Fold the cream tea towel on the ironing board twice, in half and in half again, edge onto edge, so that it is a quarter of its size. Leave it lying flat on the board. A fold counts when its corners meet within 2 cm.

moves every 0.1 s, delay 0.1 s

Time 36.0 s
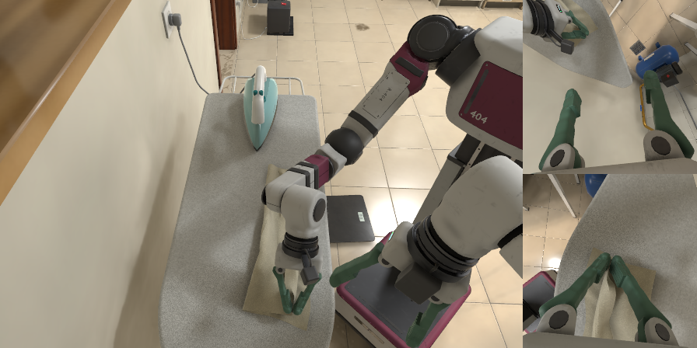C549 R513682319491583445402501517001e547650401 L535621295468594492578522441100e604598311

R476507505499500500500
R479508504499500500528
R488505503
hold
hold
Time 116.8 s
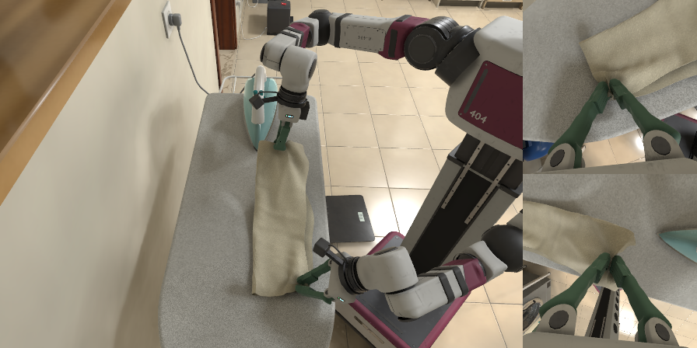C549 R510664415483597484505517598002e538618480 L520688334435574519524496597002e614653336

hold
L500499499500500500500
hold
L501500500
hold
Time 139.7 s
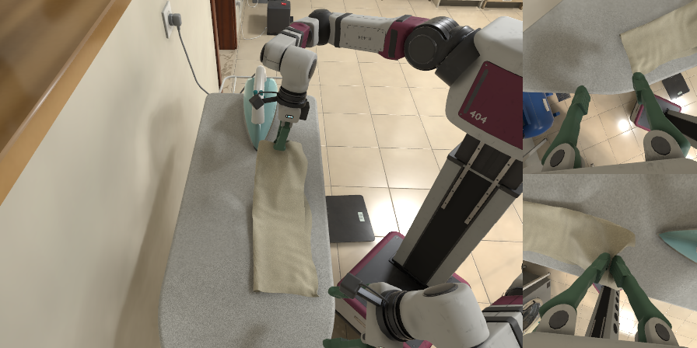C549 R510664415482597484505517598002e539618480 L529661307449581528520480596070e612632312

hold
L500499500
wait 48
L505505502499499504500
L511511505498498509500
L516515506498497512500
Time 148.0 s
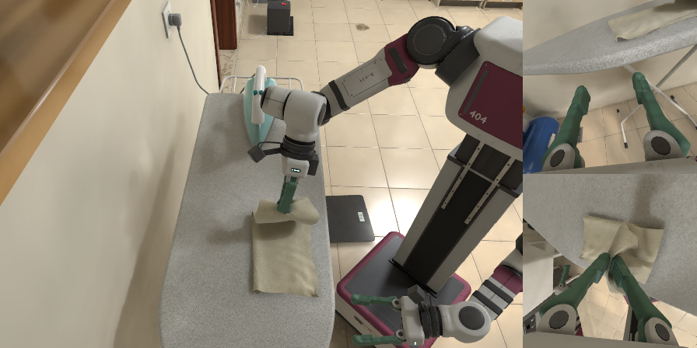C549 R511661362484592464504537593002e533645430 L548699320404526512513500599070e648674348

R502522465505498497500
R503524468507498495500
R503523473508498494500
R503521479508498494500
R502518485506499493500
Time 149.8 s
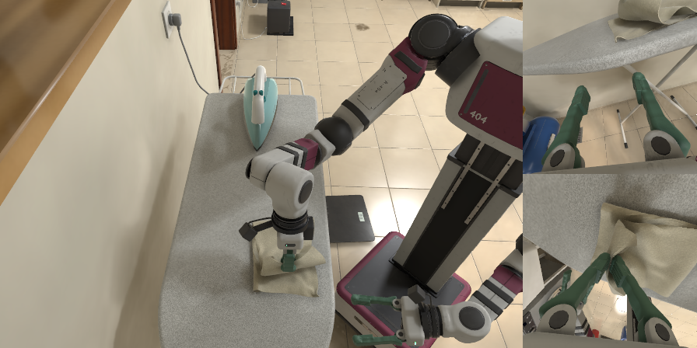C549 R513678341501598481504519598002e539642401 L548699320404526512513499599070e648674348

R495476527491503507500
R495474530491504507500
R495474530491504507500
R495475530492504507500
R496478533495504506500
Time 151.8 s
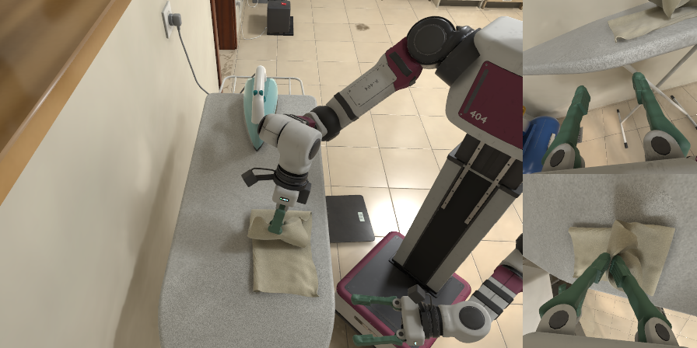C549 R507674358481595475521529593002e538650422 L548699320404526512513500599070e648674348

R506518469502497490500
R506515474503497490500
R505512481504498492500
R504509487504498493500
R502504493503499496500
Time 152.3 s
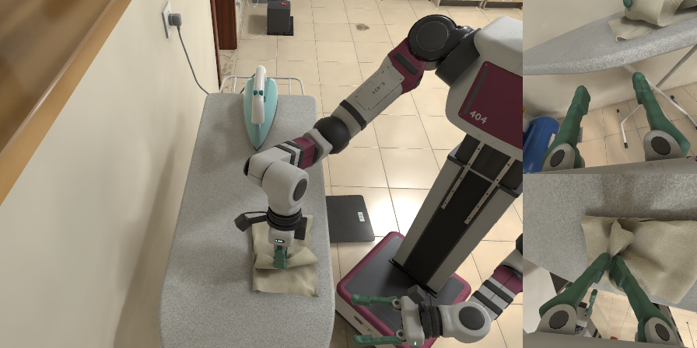C549 R509683344499598481521519596002e539645406 L548699320404526512513499599070e648674348

hold
hold
hold
hold
hold
hold
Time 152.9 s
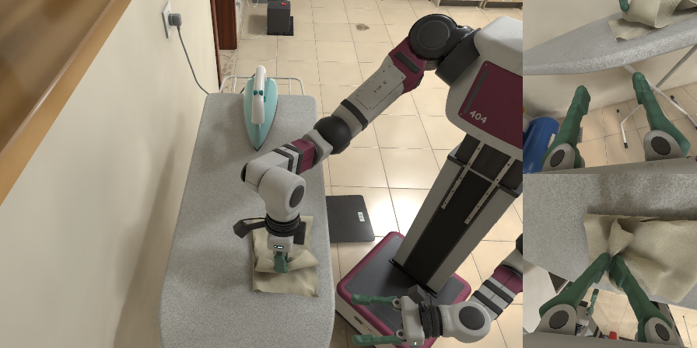C549 R510684342501598482521517596002e539643403 L548699320404526512513499599070e648674348

hold
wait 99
R504503497501498498500
R507506494502496495500
R508507493502495495500
R507507494502496496528
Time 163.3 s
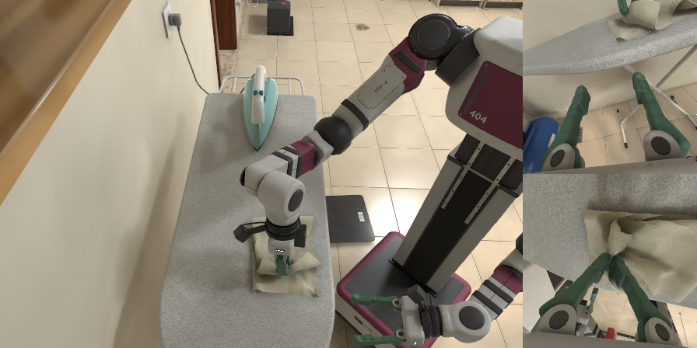C549 R511685341506599484518515597002e539641401 L548699320404526512513500599070e648674348

R505504497501497497500
hold
R500499500
hold
hold
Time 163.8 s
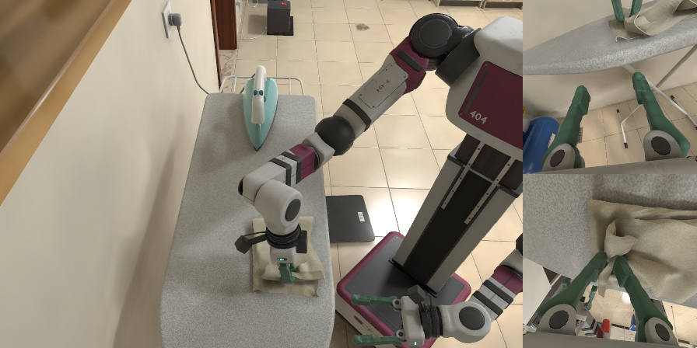C549 R513687340511598486514512598017e539639398 L548699320404526512513499599070e648674348

hold
hold
R500500499
R501500491499499500500
R501500482497497501500
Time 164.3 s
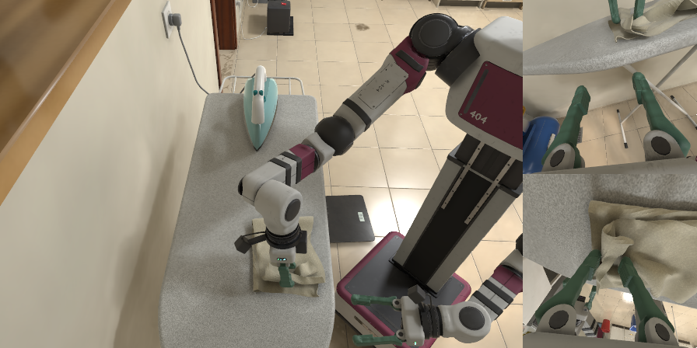C549 R513687339511598486514512598030e539639398 L548699320404526512513499599070e648674348

R501500477496497502500
R500500477495498503500
R500499479495498503500
R499496482494496504507
R499488486495493504500
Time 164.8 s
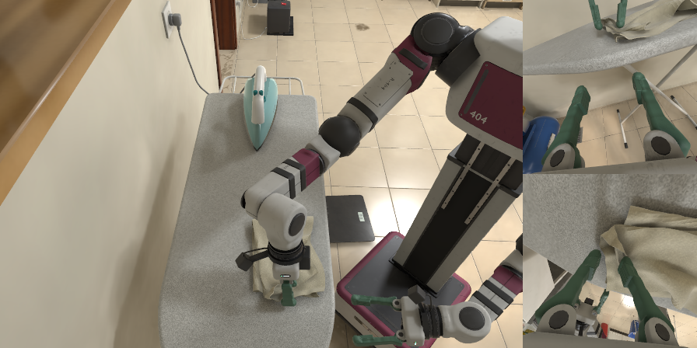C549 R513687328508598479509520598030e540633391 L548699320404526512513499599070e648674348

R498479492496491504520
R496473500496489506500
R493472506495488508530
R491474510495488509500
R491476512496489509520
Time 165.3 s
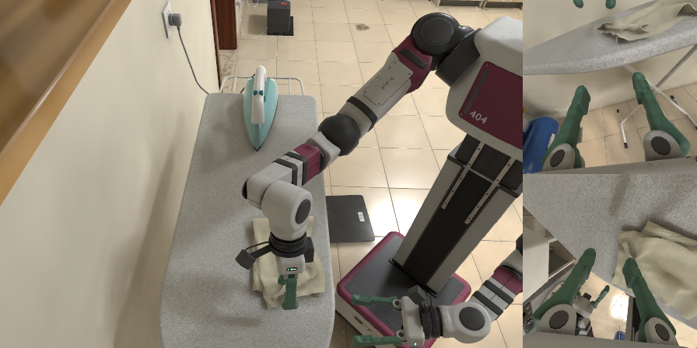C549 R511675325502596472489528595050e539633393 L548699320404526512513499599070e648674348

R493481510497491507500
R495487507498494505500
R497493503499497502500
hold
R500500500500500500500
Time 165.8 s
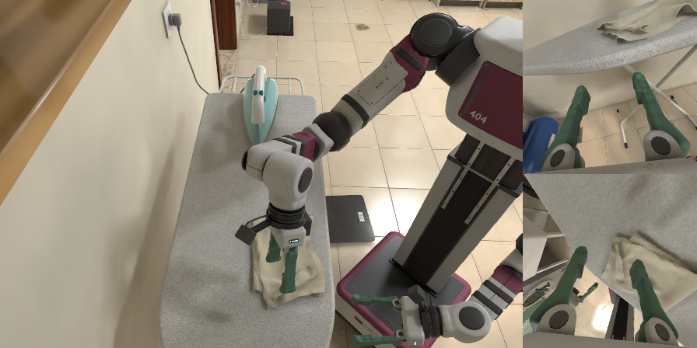C549 R508666330495594466471531591070e537636398 L548699320404526512513499599070e648674348

hold
hold
R505505507503498497460
R510510515507495494460
R513514521510494492460
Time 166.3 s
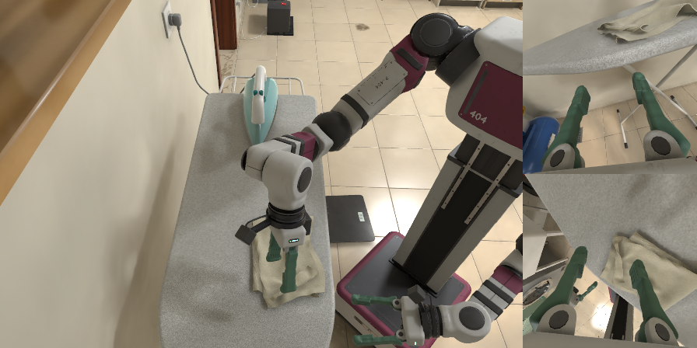C549 R509667331497595468471530591070e537636398 L548699320404526512513499599070e648674348

R515517524511493491500
R515518526511492490500
R514518525511493490460
R512519520511495493460
R508521515511497496465
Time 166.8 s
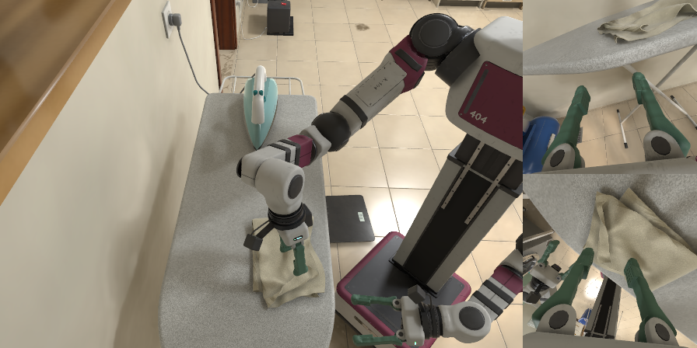C549 R517676344517598488463518591046e537638400 L548699320404526512513499599070e648674348

R505521510509498497500
R503519506506499499500
R501517503504500501500
R500514501
R500508500501500500500
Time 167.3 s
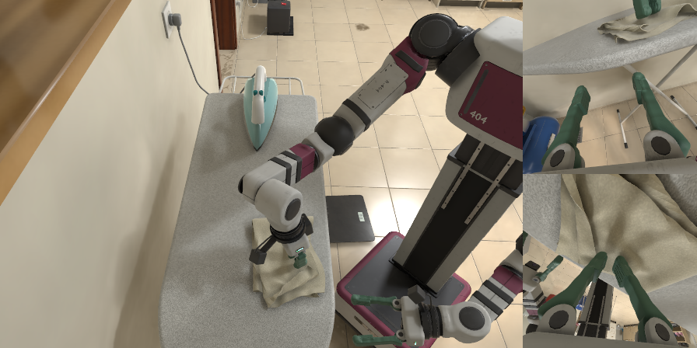C549 R519688349521598502460506592011e539640398 L548699320404526512513499599070e648674348

hold
hold
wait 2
R500501500
R500502500
R500502500500500500511
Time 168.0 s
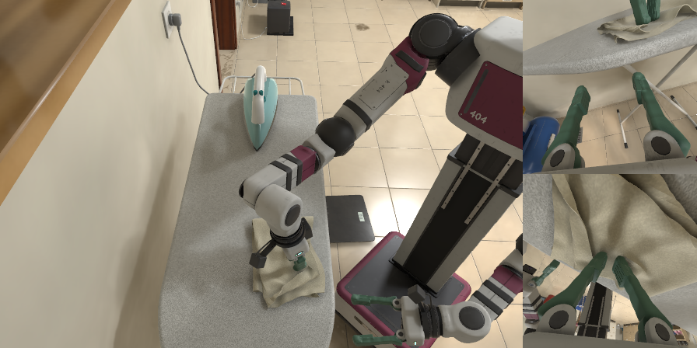C549 R519690349521598503460505592011e540639398 L548699320404526512513499599070e648674348

R501502498
R502502495500500500522
R503502494
R503502494501500500527
R503503494
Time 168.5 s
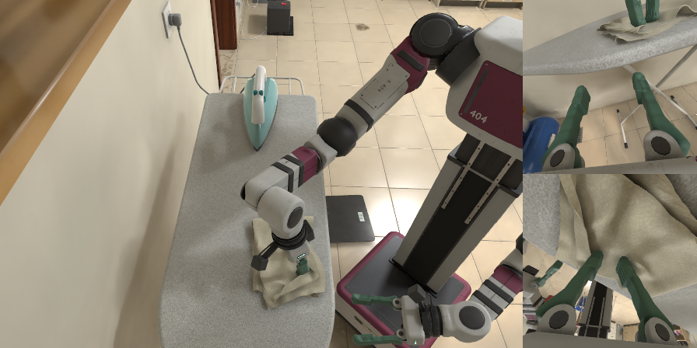C549 R520689347521598503460505592027e540639397 L548699320404526512513500599070e648674348

R502503495501500500524
R502503497
R502503497500500500517
R502503496
R502502496501500500517
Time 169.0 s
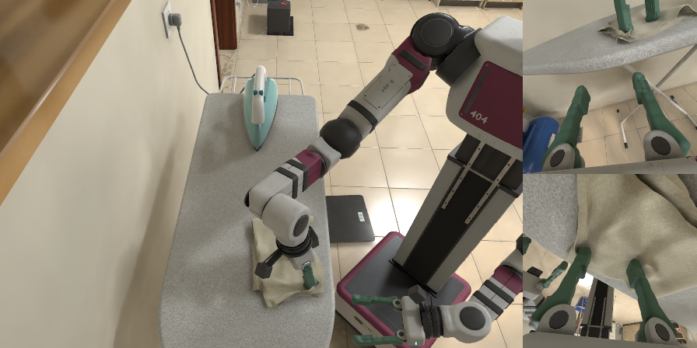C549 R522689344520598505460504591062e541637393 L548699320404526512513500599070e648674348

R502502496
R502502495
R501501497
hold
hold
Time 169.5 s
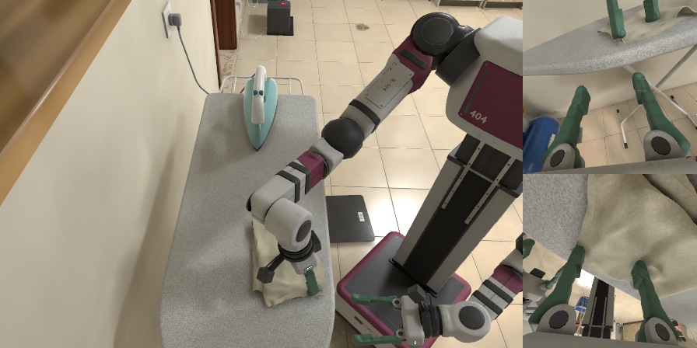C549 R522689342520598506460502592076e542634391 L548699320404526512513500599070e648674348

R500488499499499500492
R498477498498497501490
R494480496494494503486
R493488494491490505480
R492493494491488506500
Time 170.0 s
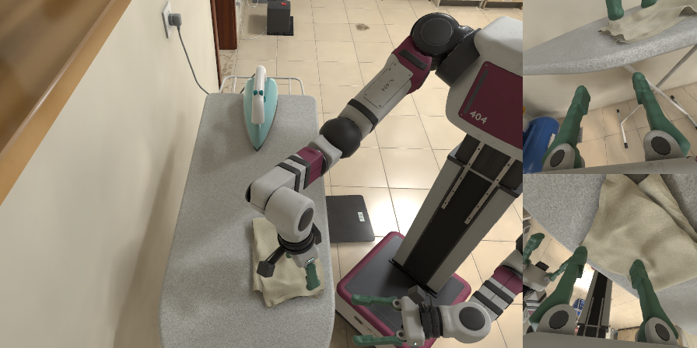C549 R521682340516599501454507588066e541635392 L548699320404526512513499599070e648674348

R491494493491488506487
R491494493490488505500
R491494493490487505490
R491494493490487506500
R491494493490488506493
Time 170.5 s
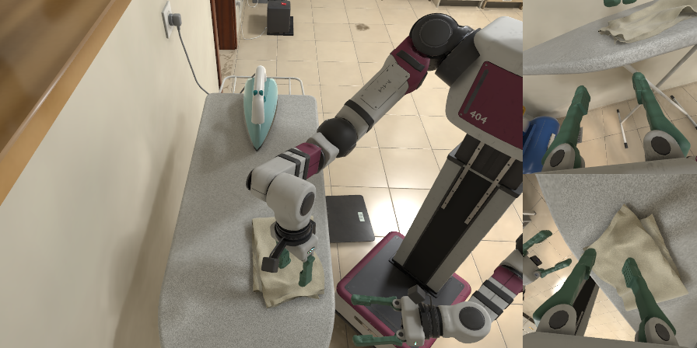C549 R516678337506599485432515572041e540638396 L548699320404526512513499599070e648674348

R491496493491488506500
R491497493492487506500
R492499492492486506500
R492502492492486505496
R492503492493486505500
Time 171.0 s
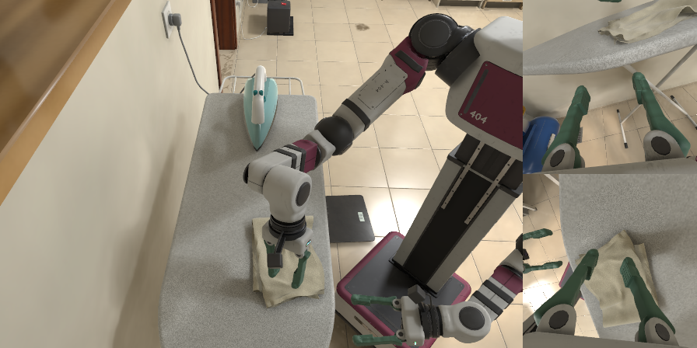C549 R511677332501595470415516550036e539640399 L548699320404526512513499599070e648674348

R492502493493486506500
R492502493493486506500
R492502492493486506497
R492502492493486506500
R493502492493486505500
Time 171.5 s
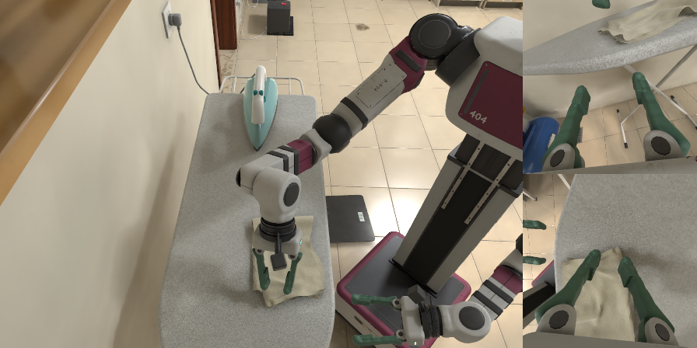C549 R506678328500591458403511523030e538640401 L548699320404526512513499599070e648674348

R493502492493487505500
R493502493493488505500
R494502495495490504500
R496501496496492504497
R498500498
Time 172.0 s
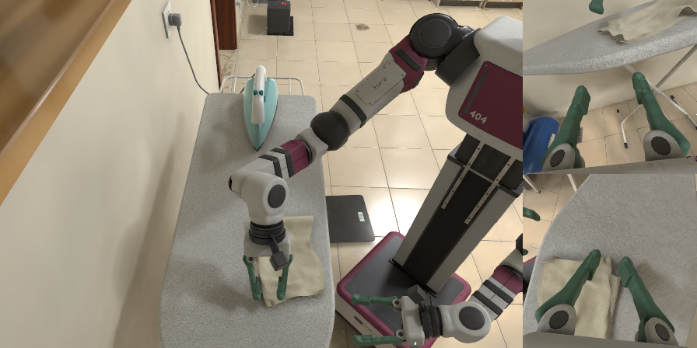C549 R502679325503586449400503499030e537638401 L548699320404526512513499599070e648674348

hold
hold
hold
hold
hold
R501509500
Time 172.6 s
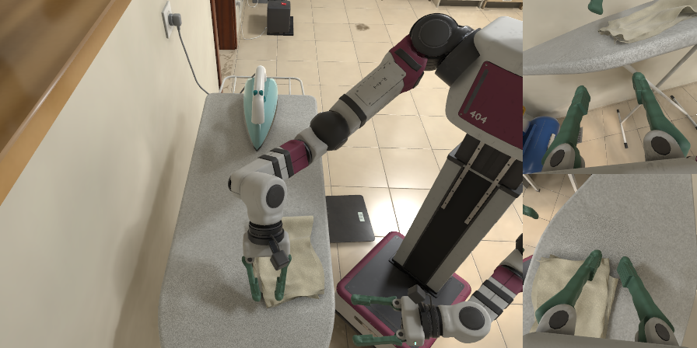C549 R502679324503585448400502497027e537638401 L548699320404526512513499599070e648674348

R501519501
R501520501500500500497
R501516501
R501512501
R500508500
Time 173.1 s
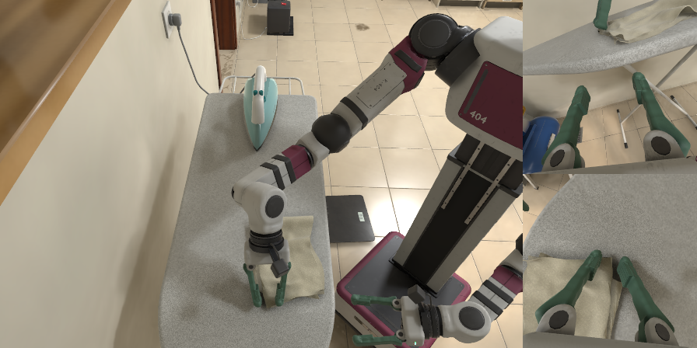C549 R502688325503585448400502497027e538639401 L548699320404526512513499599070e648674348

R500504500
hold
hold
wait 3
R499503500
hold
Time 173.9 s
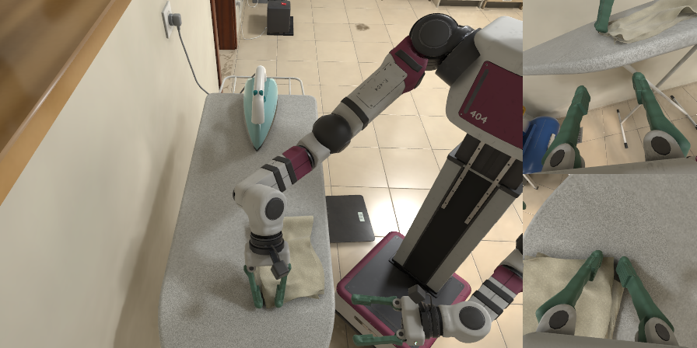C549 R502689325503585447400502497024e538639400 L548699320404526512513500599070e648674348

hold
R501503500500500500476
R502502501
R504502501
R506502500
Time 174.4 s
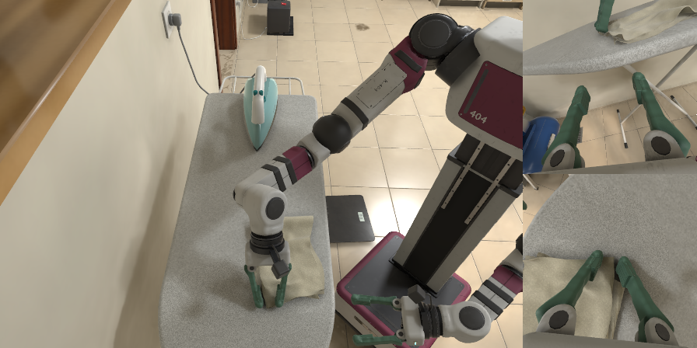C549 R503689325503585447400502497023e538640401 L548699320404526512513499599070e648674348

R506502501
R505502501
R503501500
R501501500
hold
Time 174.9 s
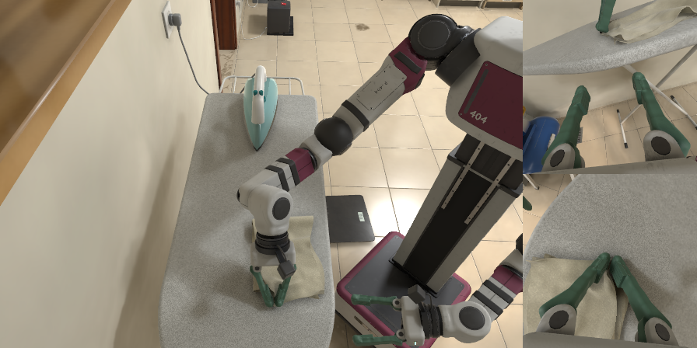C549 R505689325503585447400502497002e540643402 L548699320404526512513500599070e648674348

hold
R500493502502501501500
R499485504503502501500
R497483505503504501500
R496486507503505501500
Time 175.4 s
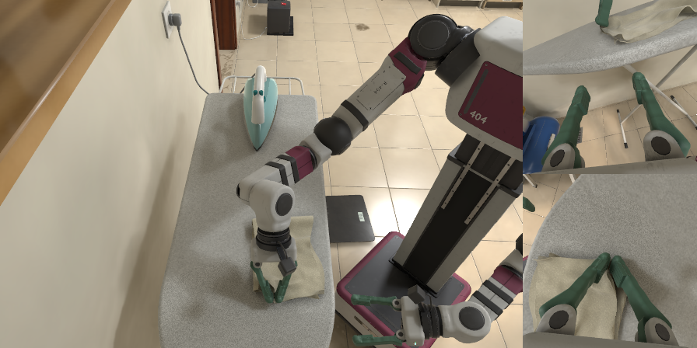C549 R505685326501586450400501500002e539643402 L548699320404526512513499599070e648674348

R496491508502506500500
R496496508502506500500
R496497509502506500500
R495498509502506500500
R495500507501506500500
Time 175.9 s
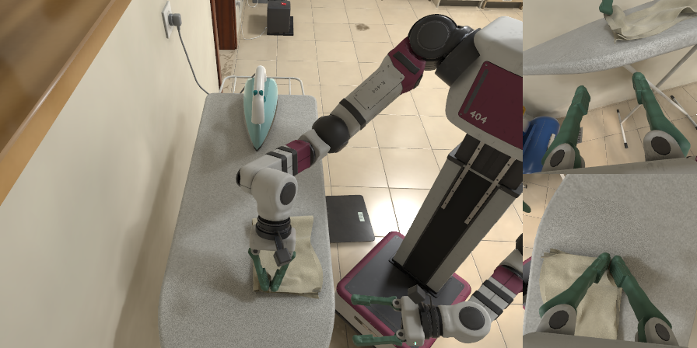C549 R503682331495588453401500511002e539644405 L548699320404526512513499599070e648674348

R495502505500506500500
R495508499498504501500
R495512494497501501500
R497509495
R499502498499500500500
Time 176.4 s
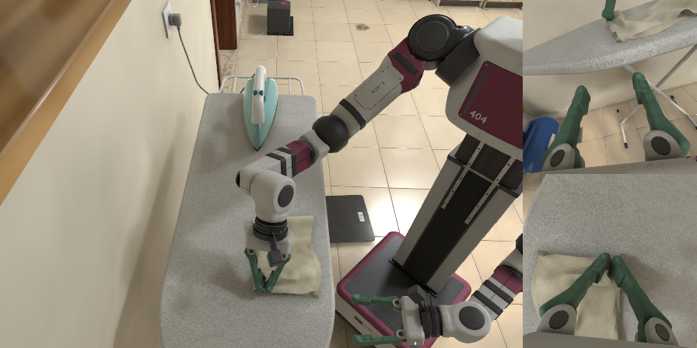C549 R500685331491587452402500518002e539645406 L548699320404526512513500599070e648674348

hold
hold
R499502499500498500500
R499505497501497500500
R499505497501498500500
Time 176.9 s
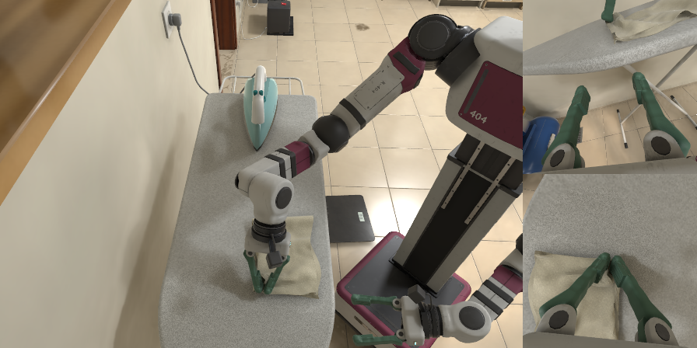C549 R500686330492587452401500516002e539644406 L548699320404526512513500599070e648674348

R498504498501499500524
hold
hold
hold
hold
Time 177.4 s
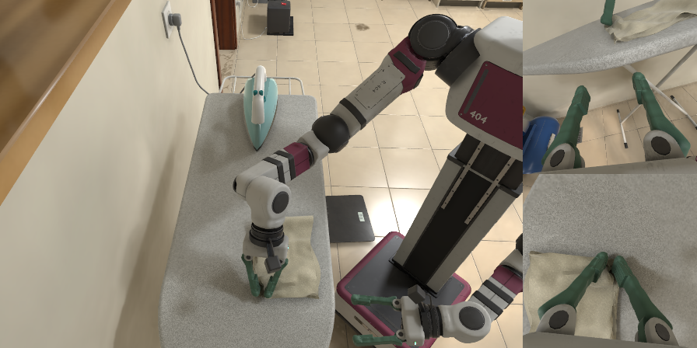C549 R499687330493588453401500515013e538643404 L548699320404526512513499599070e648674348

hold
R500499500500500500504
R497490500
R494480501500501500514
R498473503503502500500
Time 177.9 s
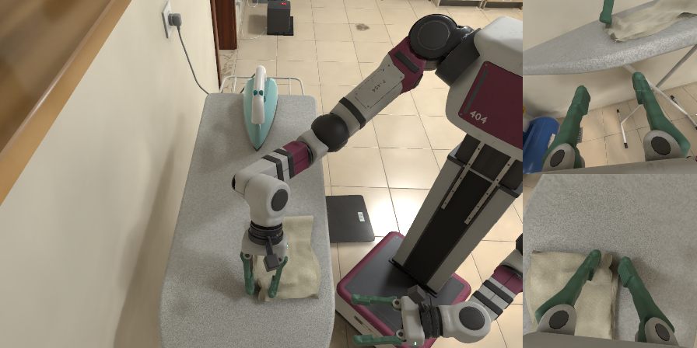C549 R498685330493588453401500515031e538642404 L548699320404526512513499599070e648674348

R504471504507503499516
R507476504508504498500
R507483504506504499500
R504492502504502499500
R501498501
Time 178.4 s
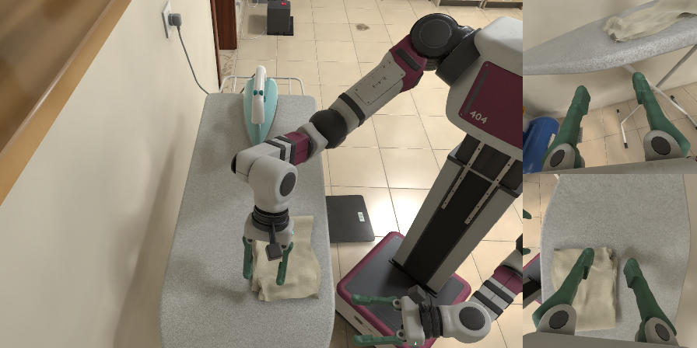C549 R500672332492592462402500521050e536637402 L548699320404526512513499599070e648674348

hold
hold
R504503514503497500503
R508506530507493500508
R509508542510490499500
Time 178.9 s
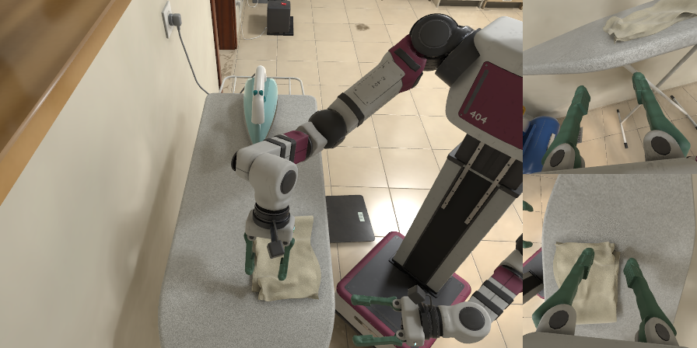C549 R502673336494594466402500518050e536638403 L548699320404526512513499599070e648674348

R510510548511488499509
R510516547509490499500
R510522541507493499500
R507522528505496499500
R503520516
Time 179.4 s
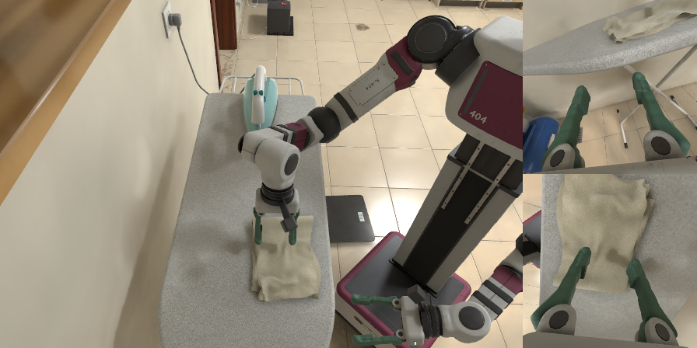C549 R507682359499598481400499501060e536647417 L548699320404526513513499599070e648674348

R501518507
R501516502
R501509500
hold
hold
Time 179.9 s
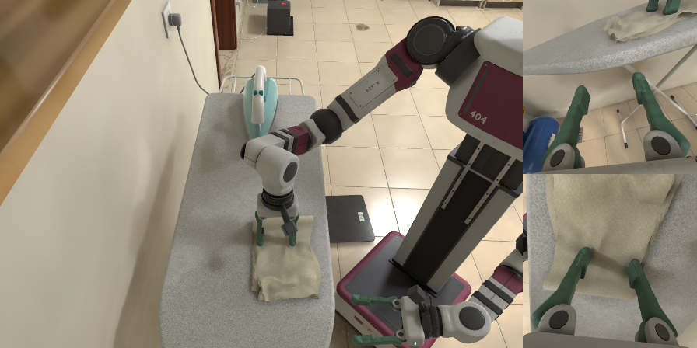C549 R508689362500598482400500501060e539651421 L548699320404526512513500599070e648674348

hold
R500501500
R500502500
R500502500
R500502500
R500502502500501500500
R499502504500502500500
R499502506500503499500
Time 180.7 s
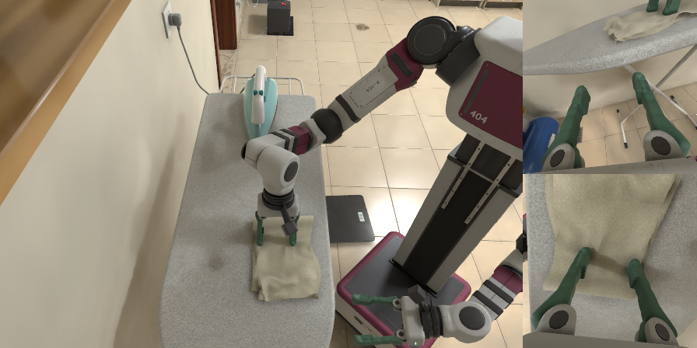C549 R508689362499598482400500502059e539652421 L548699320404526512513499599070e648674348

R499503507500503499500
R499502507500503500500
R499502507500503500500
R499502506
R499502505501502500500
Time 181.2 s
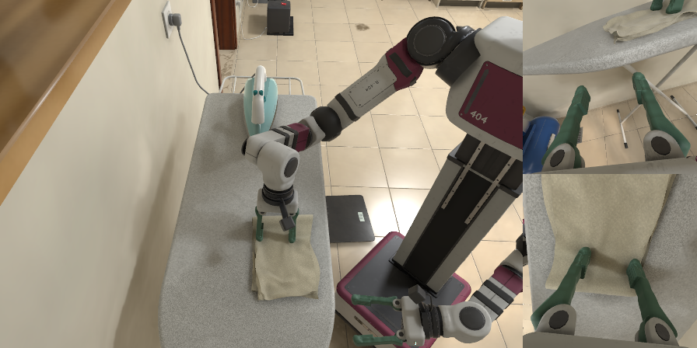C549 R507689365499598481400500506060e539652424 L548699320404526512513499599070e648674348

hold
hold
hold
R499502502500501499500
R499502504500503499500
R499501505501505500500
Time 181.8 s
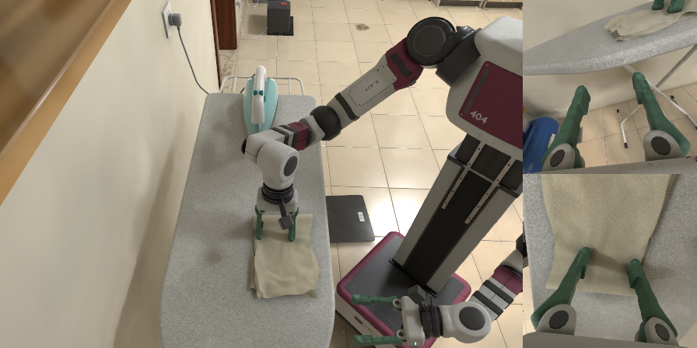C549 R507689366499598481400500509059e539652425 L548699320404526512513499599070e648674348

R500501505501506500500
R500502505500506500500
R499502505500506500500
hold
R500502503500502499500
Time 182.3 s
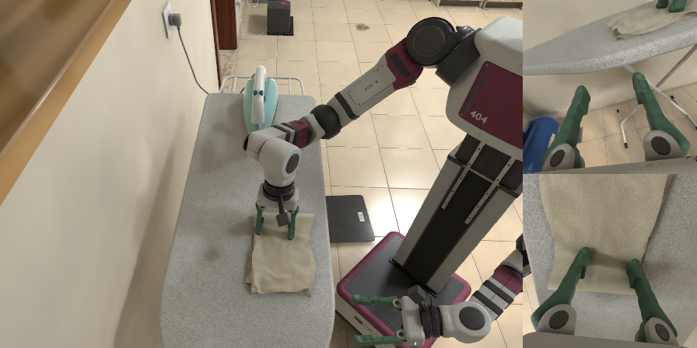C549 R507689368496598482402500519060e539653427 L548699320404526512513499599070e648674348

R500502502
hold
hold
R500501501501500500500
R500500501
R499500503
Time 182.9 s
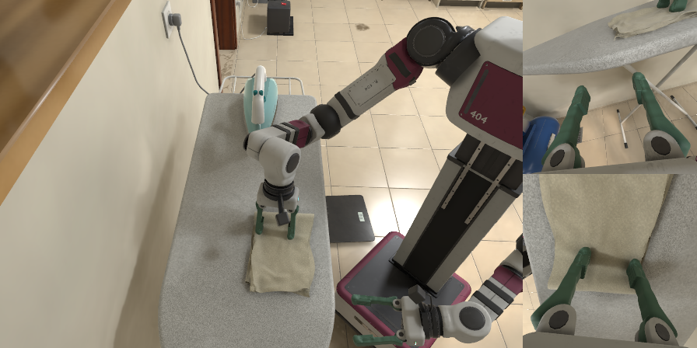C549 R507689368496598482402500520060e539653427 L548699320404526512513499599070e648674348

R499501505
R500501505
R500500505
R500500506
R500501505
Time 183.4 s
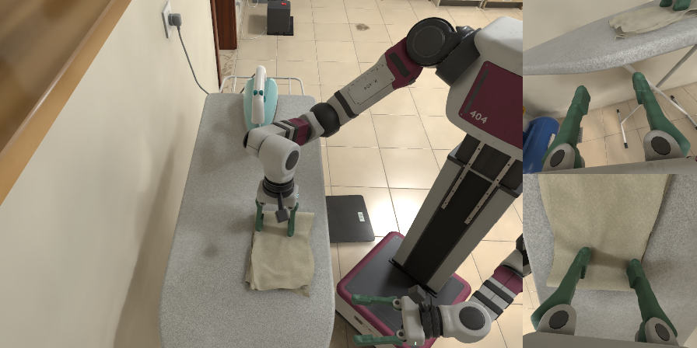C549 R507689371497598482402500520059e539653429 L548699320404526512513499599070e648674348

hold
R500500501
hold
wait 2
R499501502500502500500
R499501503500504500500
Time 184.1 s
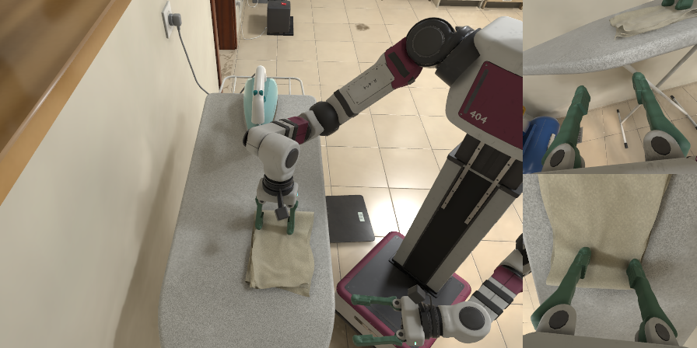C549 R507689372497598482402500520059e539653430 L548699320404526512513499599070e648674348

R499500504500504500500
R499500504500504500500
hold
hold
hold
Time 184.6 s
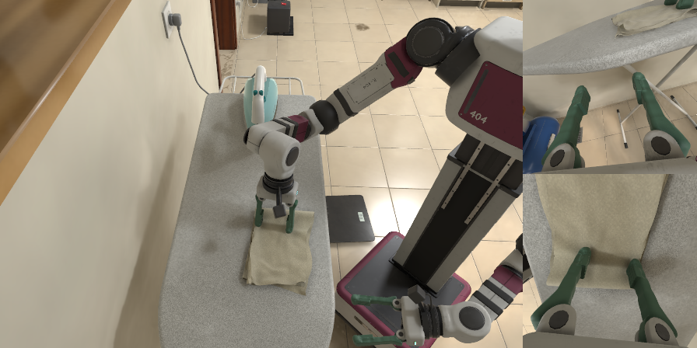C549 R507689373495598482403500526060e539653431 L548699320404526512513499599070e648674348

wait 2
R500499501
R500499503500501500500
R500500504500502500500
R500501505500502500500
R500501505500502500500
